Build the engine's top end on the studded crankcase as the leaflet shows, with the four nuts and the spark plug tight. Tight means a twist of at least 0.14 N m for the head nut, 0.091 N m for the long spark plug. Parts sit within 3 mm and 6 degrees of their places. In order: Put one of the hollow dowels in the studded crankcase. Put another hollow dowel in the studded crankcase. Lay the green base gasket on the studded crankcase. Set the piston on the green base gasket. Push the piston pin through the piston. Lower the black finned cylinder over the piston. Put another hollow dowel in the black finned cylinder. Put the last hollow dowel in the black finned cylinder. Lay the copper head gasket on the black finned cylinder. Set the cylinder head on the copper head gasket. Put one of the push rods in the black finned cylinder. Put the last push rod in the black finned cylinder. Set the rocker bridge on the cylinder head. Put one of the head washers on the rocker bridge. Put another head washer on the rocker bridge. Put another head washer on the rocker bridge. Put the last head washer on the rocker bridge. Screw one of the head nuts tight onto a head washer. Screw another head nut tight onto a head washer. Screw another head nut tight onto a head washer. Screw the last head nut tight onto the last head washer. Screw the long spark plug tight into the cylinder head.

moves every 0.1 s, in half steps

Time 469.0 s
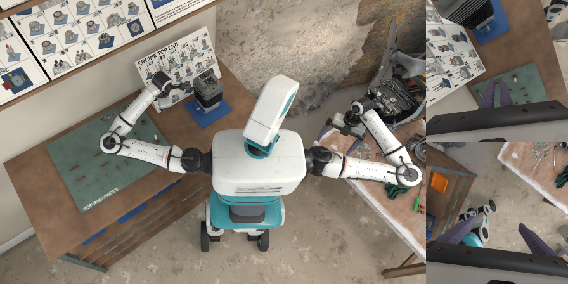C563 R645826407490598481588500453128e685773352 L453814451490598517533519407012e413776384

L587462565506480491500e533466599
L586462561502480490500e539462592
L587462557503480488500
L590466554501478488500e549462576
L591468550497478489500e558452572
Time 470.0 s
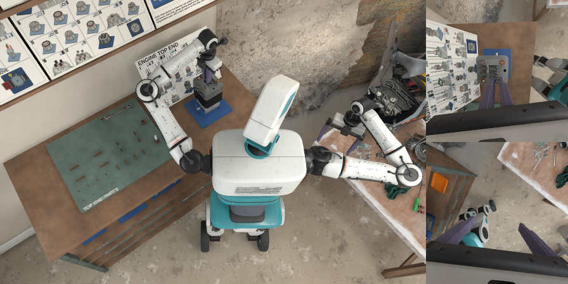C563 R645826407490598481588500453128e685773352 L504797478500600505571504430012e447752426

L574488527488480497500
L551494519492486498500
L530502512496492499500
L513510505498496500500
L503516503
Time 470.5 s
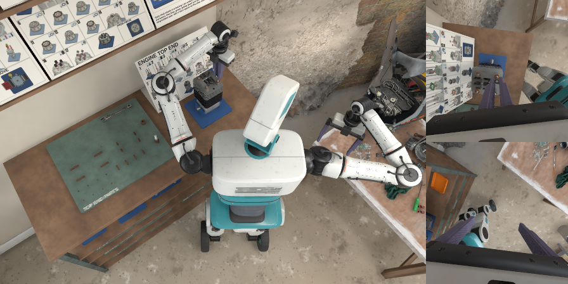C563 R645826407490598481588500453128e685773352 L514797481501600499578499437012e461749433

L501518502
L500516500
L500510500
L500504500
hold
hold
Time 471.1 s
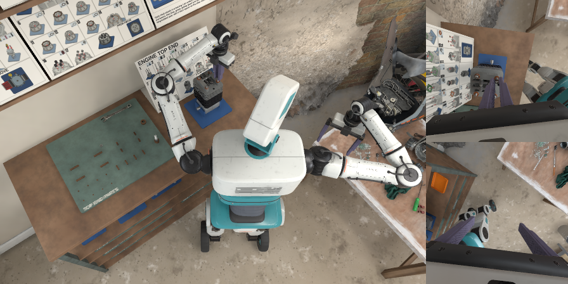C563 R645826407490598481588500453128e685773352 L514800482501600499578499437012e460751433

hold
L498504500
L499506498
L499508498
L500508500
L500508500
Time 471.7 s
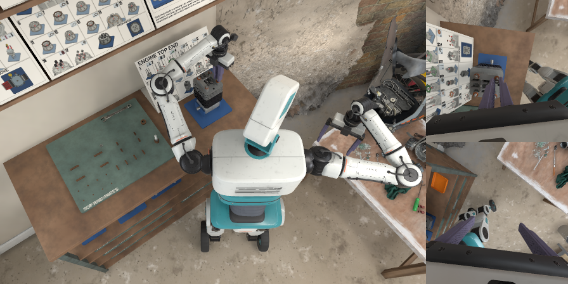C563 R645826407490598481588500453128e685773352 L514802481501600499577499437012e460752433

L500508500
L498506500
L498506500
L500506498
L502506499
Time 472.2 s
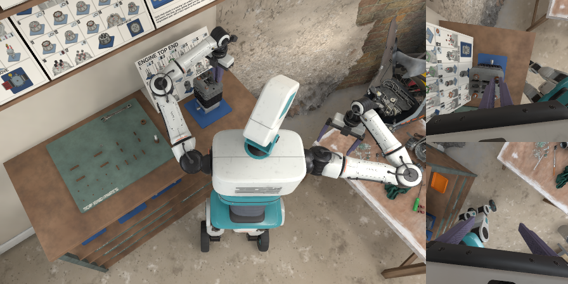C563 R645826407490598481588500453128e685773352 L514803481501600499578499437012e459752433

L500506500
L500506500
L500506500
L500504500
L500504500
hold
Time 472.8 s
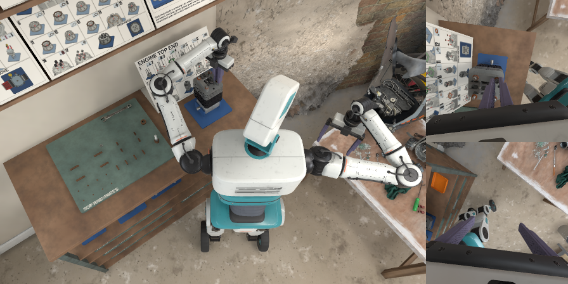C563 R645826407490598481588500453128e685773352 L514805481501600500578499437012e459753433

hold
L500504500500516500500
L500504500500538500500
L500504500498566500500
L500504500498590500500
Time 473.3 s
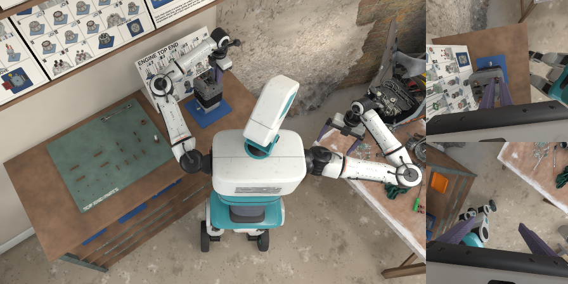C563 R645826407490598481588500453128e685773352 L514805481501600499550499413012e459754434

L500504500500602500500
L500504500500606500500
L500506498498606500500e498508501
L500506498498606500500e500492498
L500506498498606500500
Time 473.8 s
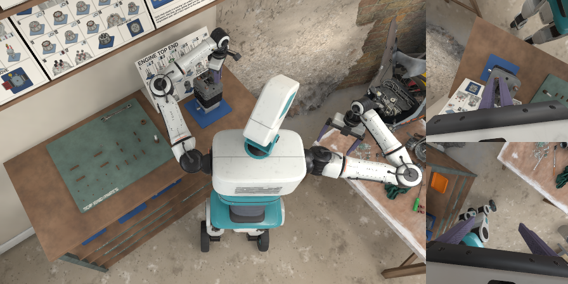C563 R645826407490598481588500453128e685773352 L515805482500600499456499410012e458755434

L501506496498606500500
L501506496498606500500e500508502
L501506496498606500500
L499504496498604501500e499492496
L499504496498604501500
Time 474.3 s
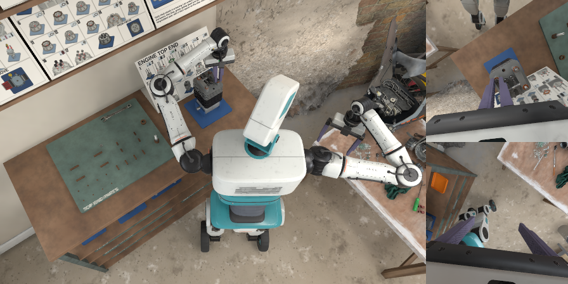C563 R645826407490598481588500453128e685773352 L515805482499600500401499486012e459756435

L499504496498606500500
L499504496498602500500
L499504496500578502500
L497504495500552502515
L497504495498526501506
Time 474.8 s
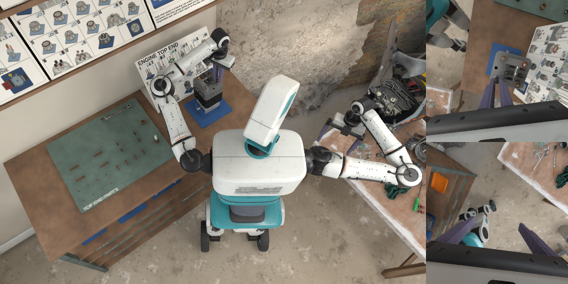C563 R645826407490598481588500453128e685773352 L515805481499600501416499554012e459758435

hold
L497504495498502500500
hold
L500500500500500500500
hold
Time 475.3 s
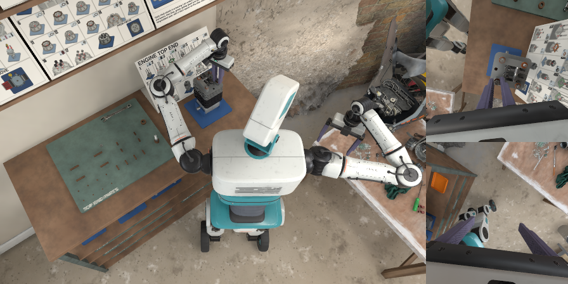C563 R645826407490598481588500453128e685773352 L515805480499600500416499555018e458758435

hold
hold
L500500502500484500500e502490499
L501500502500462500500
L502500500502432500500
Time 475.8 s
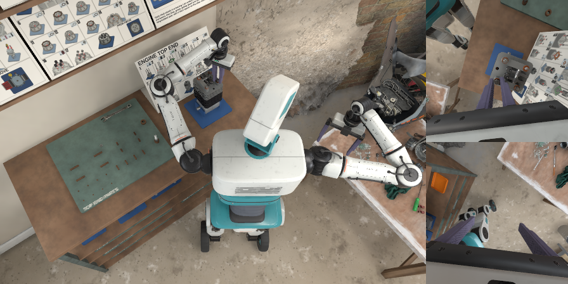C563 R645826407490598481588500453128e685773352 L515805481499600500407499537018e459757435

L500500500500406500500
L498498500500394500500
L498500500500390500500
L500500500500390500500e498482491
L500500500500392498500
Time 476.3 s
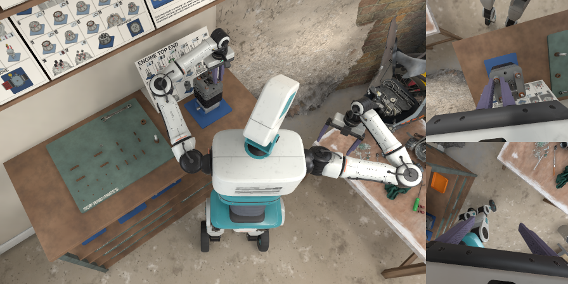C563 R645826407490598481588500453128e685773352 L515805481499600499419499442018e458754434

L500500500500392498500
L498500500500390500500
L500500500500390500500
L502500499500392500500
L500500498500392500500e502482492
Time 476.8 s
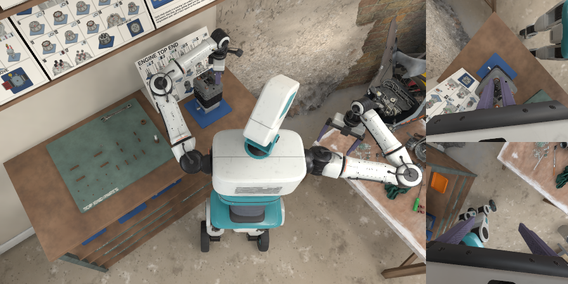C563 R645826407490598481588500453128e685773352 L514805481500600499508499400018e458751433

L500500500500390500500
L501500502500390500500
L501500502500392498500
L500500500500392498500e502482492
L498500500500390500500
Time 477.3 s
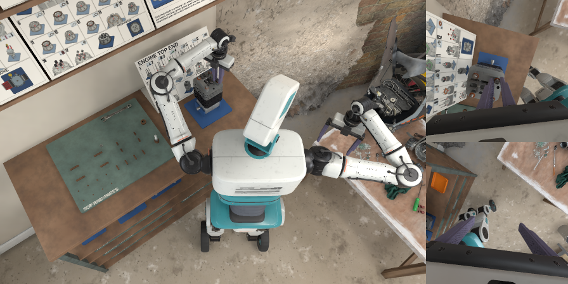C563 R645826407490598481588500453128e685773352 L514805481501600500589499455018e459746431

L500500498500390500500
L502500500500392500500
L500500500500392500500e509478490
L500498500500390500500
L500498500500390500500
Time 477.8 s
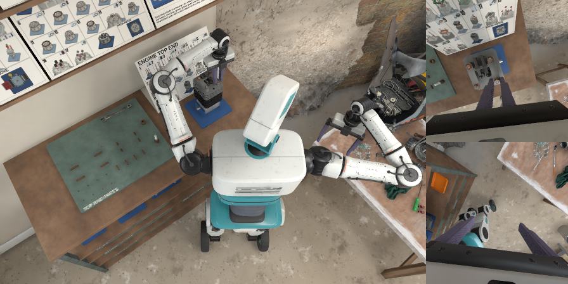C563 R645826407490598481588500453128e685773352 L514805481501600501584499554018e461741428

L500500500500392500500
L500500500500392500500
L500500500500396500500
L500500500500420500500
L500500500500450500500e508486494
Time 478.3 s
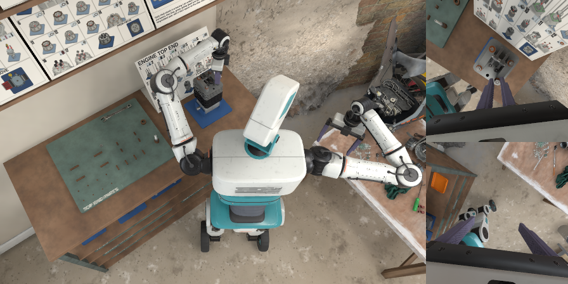C563 R645826407490598481588500453128e685773352 L514805480500600501513499599018e463737426

L500500500500476500500
hold
hold
L500500500500500500482
hold
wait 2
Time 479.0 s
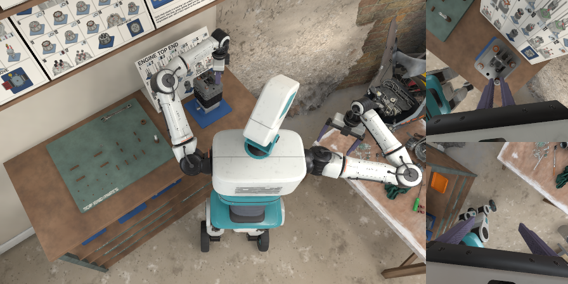C563 R645826407490598481588500453128e685773352 L514805481500600502506498600013e464736425

hold
hold
L499500498498502500500
L498500500498516500500
L498502500500536500500
L498502500500568500500
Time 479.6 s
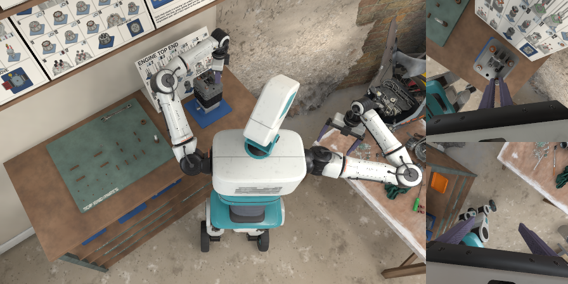C563 R645826407490598481588500453128e685773352 L514805481500600501519499598012e463737426

L498502500500596500500
L498500500500606500500
L499500498500608500500
L499500498500610500500e494514507
L499500498500610500500
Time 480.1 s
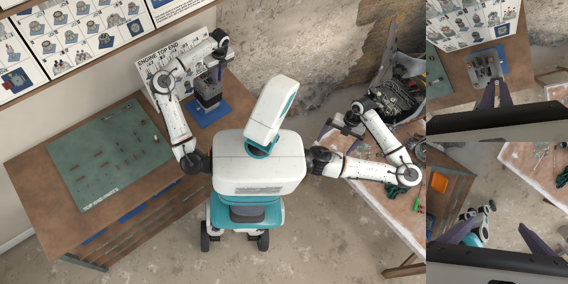C563 R645826407490598481588500453128e685773352 L514805481501600501592499540012e461742428

L499500498500608500500
L498500500500608500500
L498500500500610500500
L498500500500610500500
L498500500500608500500e497512505
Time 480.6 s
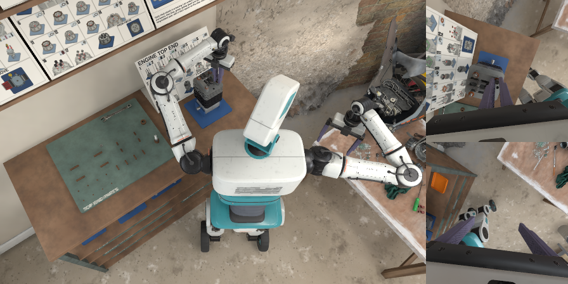C563 R645826407490598481588500453128e685773352 L514805482501600500581499442012e459747431

L498500500500608500500
L498500500500608500500
L498500500500610500500
L498500500500610500500
L498500500500608500500e499510504
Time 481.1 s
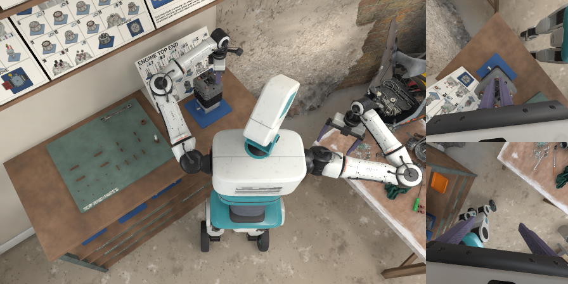C563 R645826407490598481588500453128e685773352 L515805482501600499492499400012e458751433

L498500500500608500500
L498500500500610500500
L499500498500610500500
L499500498500608500500
L499500498500608500500e498508501
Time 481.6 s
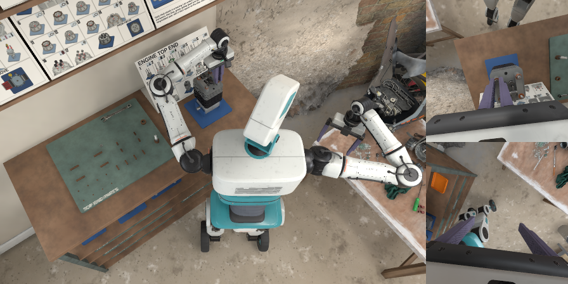C563 R645826407490598481588500453128e685773352 L515805481500600499411499455012e458755434

L499500498500610500500
L499500498500610500500
L499500498500604500500
L499500498500580502500
L499500498500550502514
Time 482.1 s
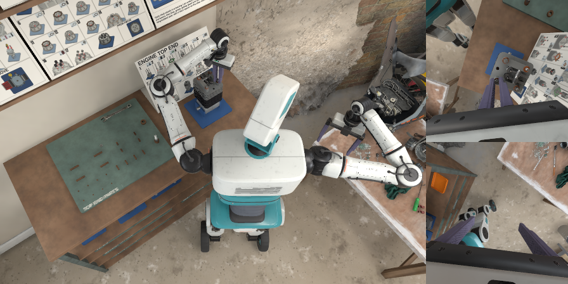C563 R645826407490598481588500453128e685773352 L515806481499600500411499546012e458758435

L500500498500524500506
L499500498500508500500
hold
hold
L502500500
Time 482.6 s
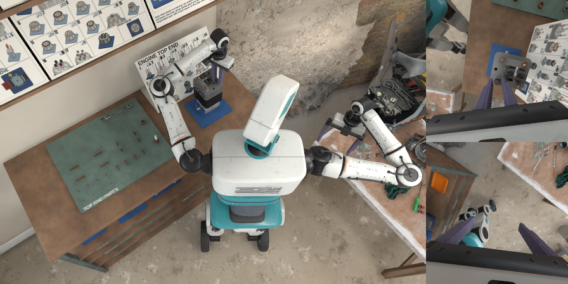C563 R645826407490598481588500453128e685773352 L515806480499600500417499555018e458758435

hold
hold
hold
L500500500500484500500
L500500500500462500500
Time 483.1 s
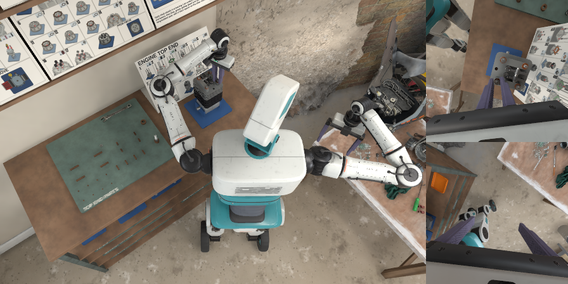C563 R645826407490598481588500453128e685773352 L515806481499600500412499548018e458758435

L500500500500432500500e499488496
L500500500500406500500
L500500500500394500500
L502500500500390500500
L500502500500390500500
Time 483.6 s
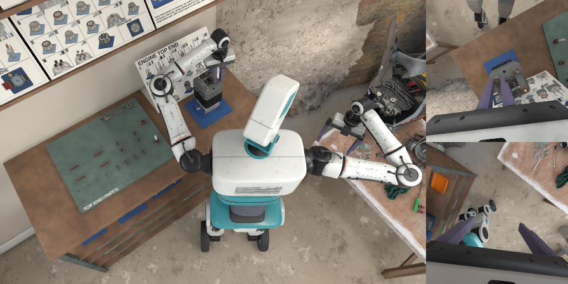C563 R645826407490598481588500453128e685773352 L515806481499600499409499460018e458756434

L500500500500392500500e498484491
L500500500500392500500
L500500500500390498500
L500500500500390500500
L500500500500390500500
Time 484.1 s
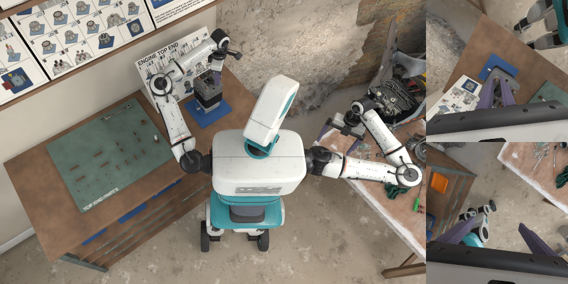C563 R645826407490598481588500453128e685773352 L515806481500600499487499401018e458752433

L500498500500392500500e501480490
L500500500500392500500
L500500500500390500500
L500500500500390500500
L500498500500392500500
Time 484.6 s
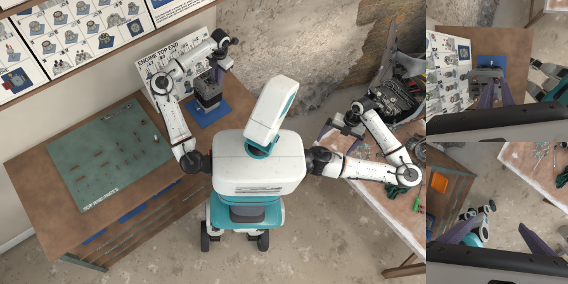C563 R645826407490598481588500453128e685773352 L514806481501600499579499438018e459748431

L500500500500392500500e502480490
L500500500500392500500
L500500500500390500500
L502500500502390500500
L500500500500392500500
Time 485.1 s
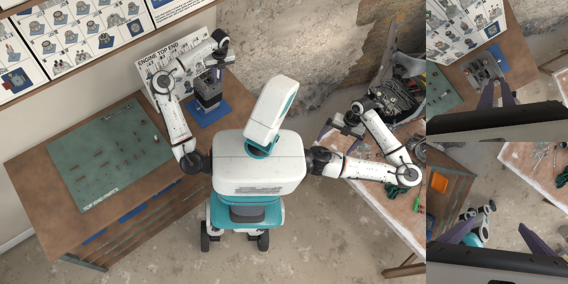C563 R645826407490598481588500453128e685773352 L514806481501600501594499535018e460743429

L500500500500392500500e507478489
L500500500500390500500
L500500500500390500500
L500500500500396500500
L500500500500420500500
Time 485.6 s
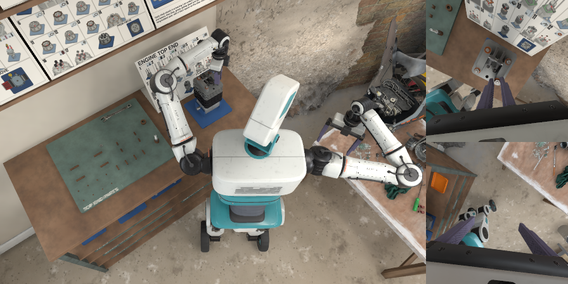C563 R645826407490598481588500453128e685773352 L514806481500600501522499598018e462738427

L500498500500450500500
L500500498500476500500
L500500500
hold
L500500500500500500482
L500500500
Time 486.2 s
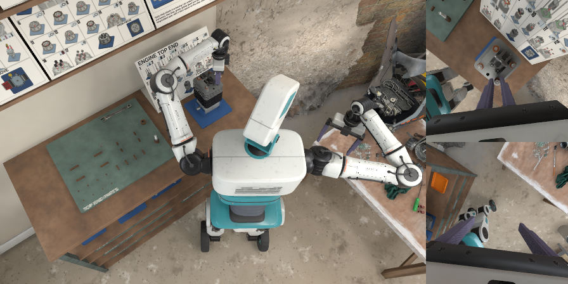C563 R645826407490598481588500453128e685773352 L514806480500600501506499600018e463736426

hold
hold
L500500498500504500500
L499500498500518500500
L499500498500536500500
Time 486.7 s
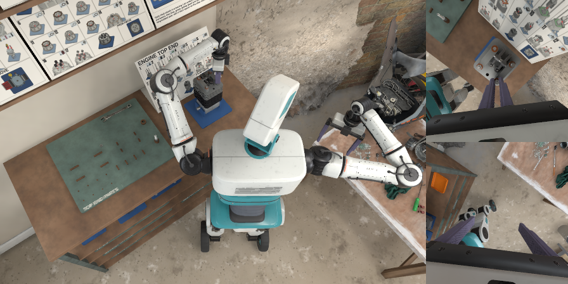C563 R645826407490598481588500453128e685773352 L514806481500600502511498599012e463737426

L499500498500566500500e497510505
L499500498500594500500
L499500498500608502500
L500500498500610502500
L500500498500610500500
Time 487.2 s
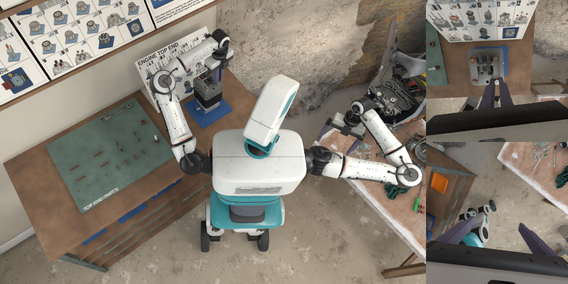C563 R645826407490598481588500453128e685773352 L514806481500600502581499558012e461741428

L500500498498610500500e494516507
L499500498498610500500
L499500498500610500500
L500500498500608500500
L500500498500608500500
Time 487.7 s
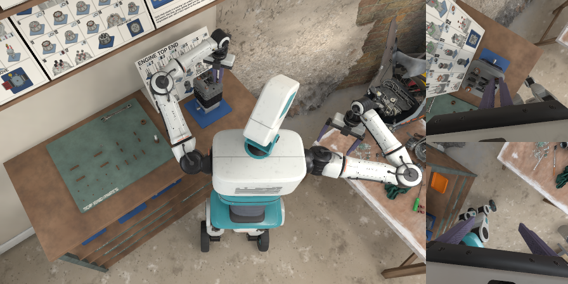C563 R645826407490598481588500453128e685773352 L514806481501600500592499460012e459746431

L500500498500610500500
L499500498500610500500e497512505
L499500498500608500500
L499500498500608500500
L499500498500610502500
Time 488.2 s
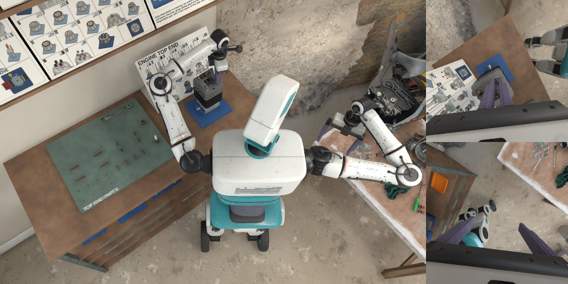C563 R645826407490598481588500453128e685773352 L515806482501600500513500401012e458751432

L499500498500610502500
L498500500500608502500e501510504
L498500500498608500500
L499498498500610500500
L499498498500610500500
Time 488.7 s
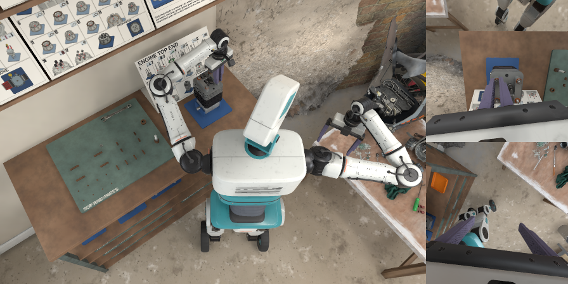C563 R645826407490598481588500453128e685773352 L515806481500600499422500438012e458755434

L499498498500608502500
L499498498500608502500e501506502
L499498498500610500500
L499498498500604500500
L499500498500580500500
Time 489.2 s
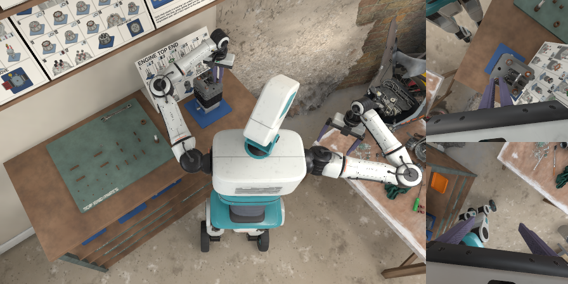C563 R645826407490598481588500453128e685773352 L515806481499600500406499534012e458758435

L499500498500552502514
L499500498500526502506
hold
hold
hold
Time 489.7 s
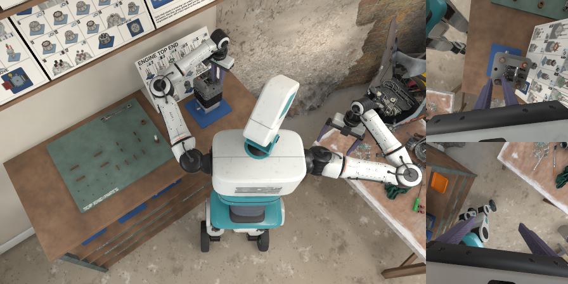C563 R645826407490598481588500453128e685773352 L515806480499600500417499556025e458759435

hold
hold
hold
L500500500500482500500
L500500500500462500500
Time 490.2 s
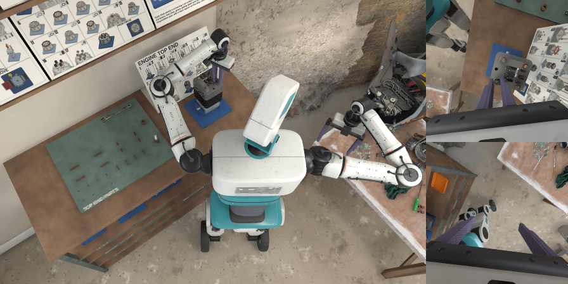C563 R645826407490598481588500453128e685773352 L515806481499600500412499547018e458758435

L502500500500432500500e499488496
L502500500500406500500
L500498500500394500500
L498498500500390498500
L498500500500390498500
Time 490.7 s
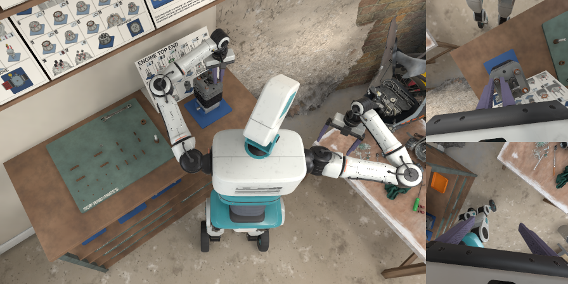C563 R645826407490598481588500453128e685773352 L515806481500600499409499460018e458756434

L500500500500392500500e501484494
L500500500500392500500
L502500500500390500500
L500500500500390500500
L500500500500392500500e502484492
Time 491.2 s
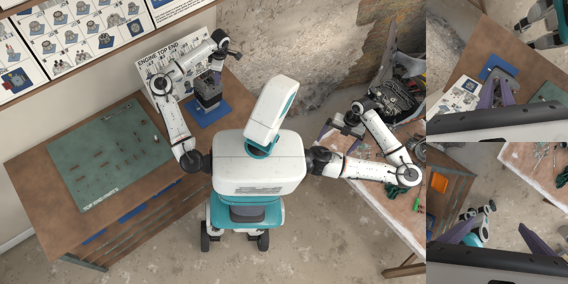C563 R645826407490598481588500453128e685773352 L515806482500600499487499401018e458752433

L500500500500392498500
L500498500500390498500
L500500500500390500500
L500500502500392500500e504482493
L500500500500392500500
